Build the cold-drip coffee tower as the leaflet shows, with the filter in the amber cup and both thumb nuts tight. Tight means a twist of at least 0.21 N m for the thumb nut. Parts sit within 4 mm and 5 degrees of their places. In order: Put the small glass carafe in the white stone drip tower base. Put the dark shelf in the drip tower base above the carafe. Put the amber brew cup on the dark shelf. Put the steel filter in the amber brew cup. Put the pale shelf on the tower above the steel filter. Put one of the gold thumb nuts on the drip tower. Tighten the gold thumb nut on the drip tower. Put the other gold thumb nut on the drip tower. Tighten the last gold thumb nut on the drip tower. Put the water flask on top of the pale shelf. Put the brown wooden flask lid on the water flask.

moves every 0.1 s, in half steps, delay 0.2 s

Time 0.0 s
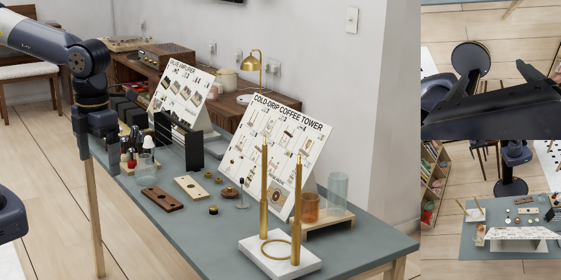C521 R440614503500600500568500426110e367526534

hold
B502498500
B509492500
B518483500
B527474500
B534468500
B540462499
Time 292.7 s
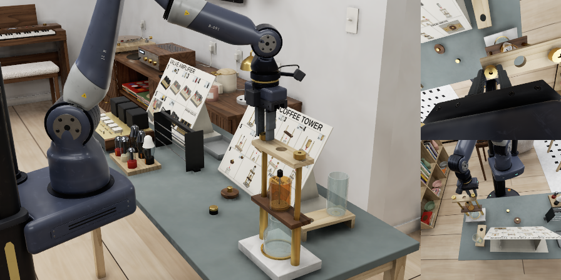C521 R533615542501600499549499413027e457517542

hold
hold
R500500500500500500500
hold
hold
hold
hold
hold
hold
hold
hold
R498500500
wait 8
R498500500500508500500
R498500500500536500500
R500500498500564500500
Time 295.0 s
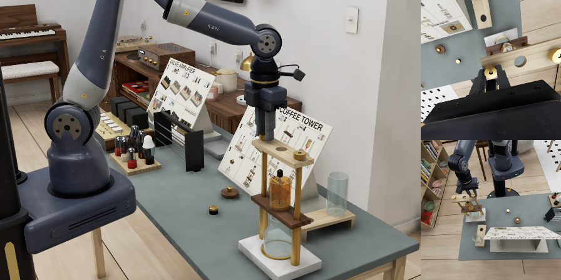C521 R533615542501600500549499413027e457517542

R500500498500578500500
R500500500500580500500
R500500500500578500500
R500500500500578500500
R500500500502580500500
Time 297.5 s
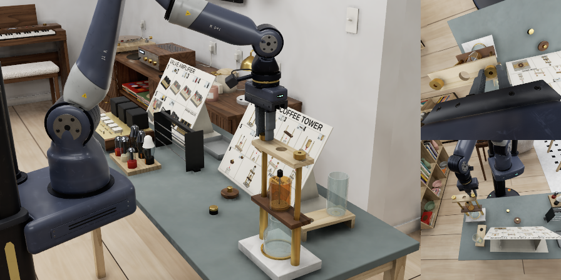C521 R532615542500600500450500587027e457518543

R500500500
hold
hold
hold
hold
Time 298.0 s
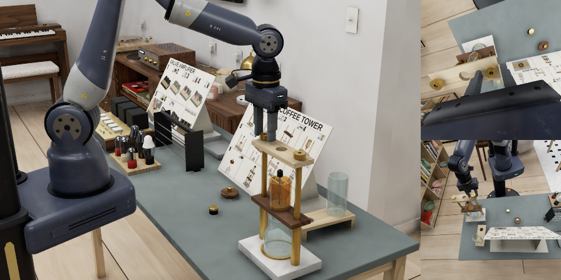C521 R532615542500600500451500587042e458518542

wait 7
R498498500500500500496
hold
hold
R500500500500500500496
hold
R498500500500500500496
hold
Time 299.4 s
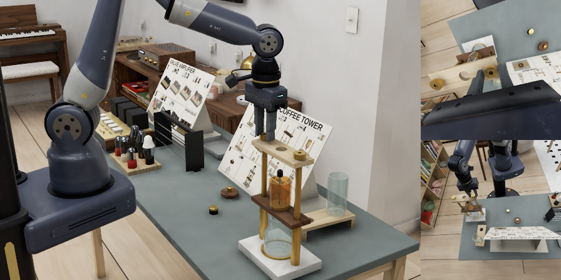C521 R532615542500600500450500587034e458518543

R498498498500500500496
hold
R500498500500500500496
hold
hold
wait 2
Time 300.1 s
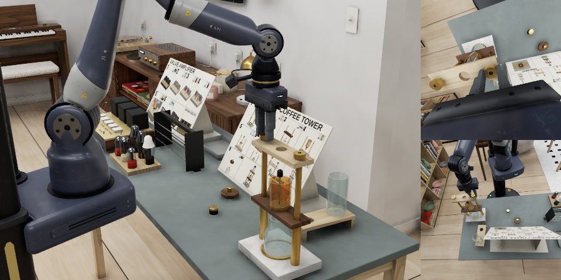C521 R532615542499600500450500587027e458518543

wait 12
R500500500500500500515
hold
R498500500
hold
hold
hold
hold
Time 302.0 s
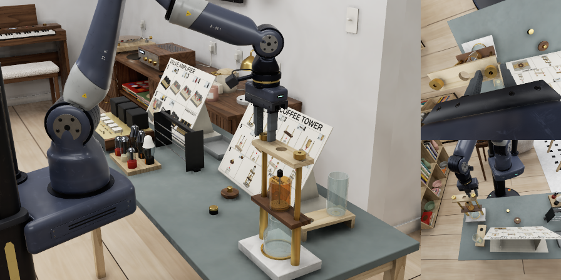C521 R532615542499600500450500587042e458518543

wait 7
R498498500500494500500
R498498500500472500500
R498500498500450500500
R500500498500440500500
R500498500500438500500
R500498500500438500500
R498500500500436500500
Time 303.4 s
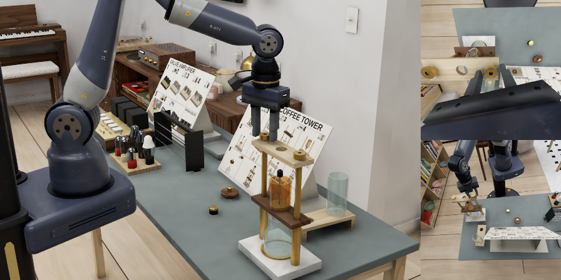C521 R532615542499600499426500567042e458518543

R498500500500438502500
R498498500500438502500
R500500500500438500500
R500500500502438500500
R498498500502438500500
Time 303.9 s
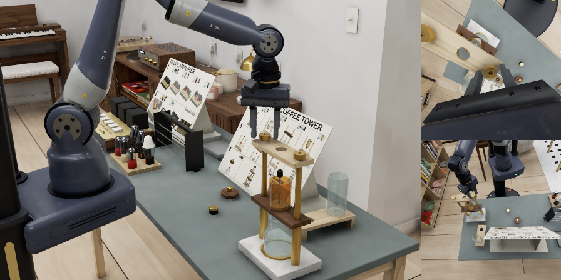C521 R532615542499600499401499515042e458518543

R498498498500440500500
R498500498500440500500
R500500500500438500500
R500500500500438500500
R500498500500438502500
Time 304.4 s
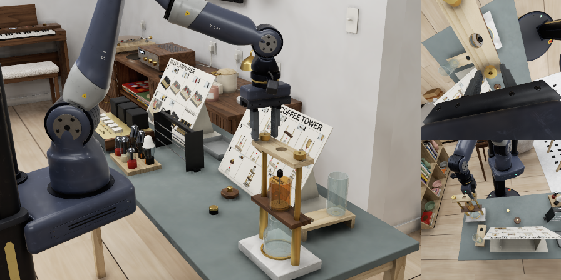C521 R532615542500600499409499458042e457518543

R500498500500438502500
R498500500500438500500
R498500500500438500500
R498498498500438500500
R500498498500438500500
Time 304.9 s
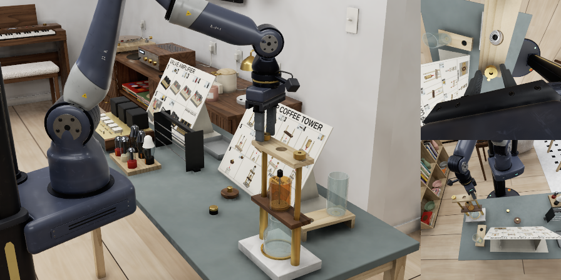C521 R533615542499600499447499416042e457518543

R498500500500438500500
R498500500500438500500
R498500500500438500500
R500498500500438502500
R500498500500438502500
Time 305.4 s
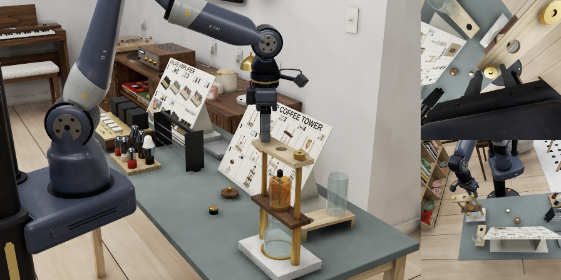C521 R533615542500600499502499400042e457517543

R500500500500444500500
R498500500500466500500
hold
hold
hold
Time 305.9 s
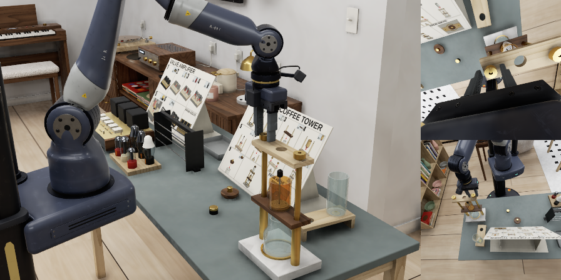C521 R533615542500600499549499413042e457518543

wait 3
R500498500500500500496
hold
R498500500
R498500500500500500496
hold
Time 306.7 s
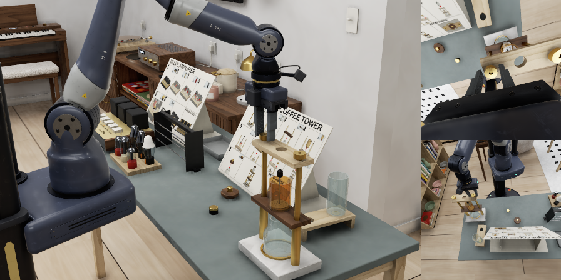C521 R533615542500600499549499413038e458518543

R500498500500500500496
hold
R498500498500500500496
hold
R498500500500500500496
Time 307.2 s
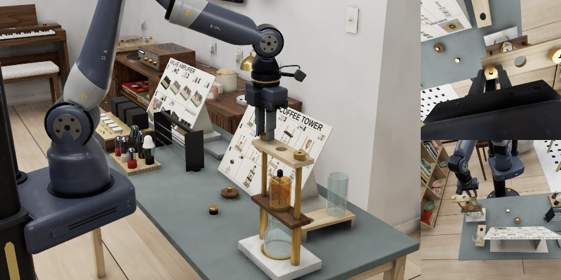C521 R533615542499600499549499413027e458518543

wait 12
R500498498
hold
hold
hold
hold
hold
hold
R498498500500502500500
R498498498500514500500
R500498498500526498500
R500498498500530498500
R500498500500532500500
R500498500500532500500
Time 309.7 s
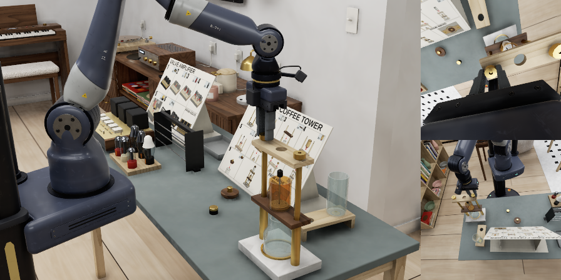C521 R533615542500600499541499409027e458518543

R500498500500530500500
R500498500500530498500
R500498500500530498500
R500498498500532500500
R498498498500532500500
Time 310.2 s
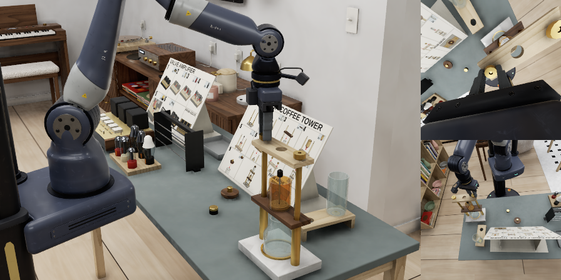C521 R533615542499600499513499401027e458518543

R498498498500530500500
R500498498500530500500
R500498498500530500500
R500498500500532498500
R498498500500532498500
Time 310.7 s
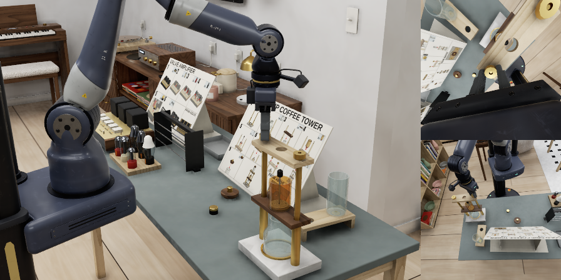C521 R533615542499600499484499401027e458518542

R498498500500530500500
R498498500500530500500
R498498500500528500500
R498498500500516500500
R498498500500506500500
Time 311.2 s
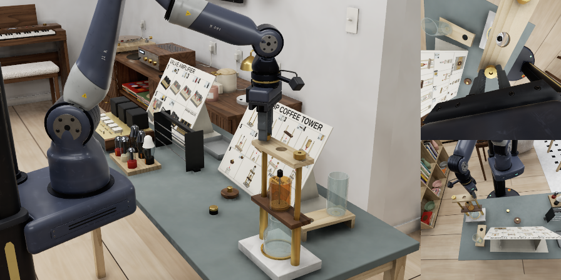C521 R533615542499600499456499410027e457518543

hold
hold
R498498500500506500500
R498498500500534500500
R498500498500562500500
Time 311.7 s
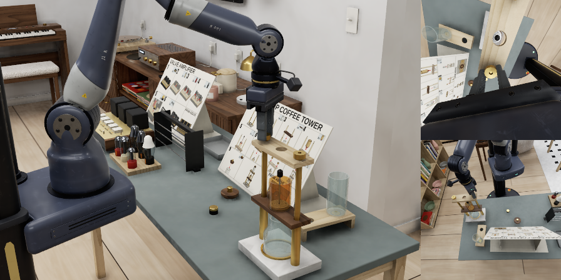C521 R533615542499600499449499414027e457518543

R498500498498574500500
R498500500498574500500
R498500500500574500500
R498500500500574500500
R498500500500576500500
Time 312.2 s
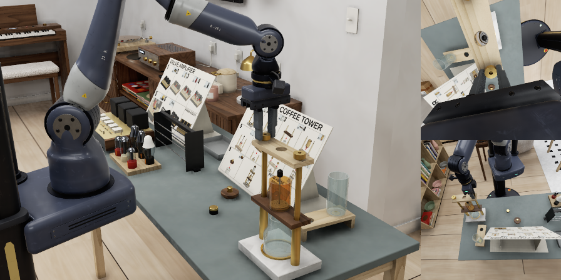C521 R533615542499600499410499456027e458518543

R498500500500574498500
R498498500498574498500
R498498498498574500500
R498498498500574500500
R498498500500574500500
